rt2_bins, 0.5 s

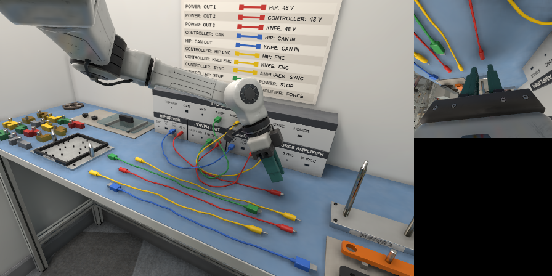R 757 -142 67, 4 -50 -87, 100 9 -1, 23. Base. Camera 218 -197 407, 81 39 -44, 46 -89 4

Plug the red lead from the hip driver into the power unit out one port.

0 128 128 96 128 128 128 194 128 128 128
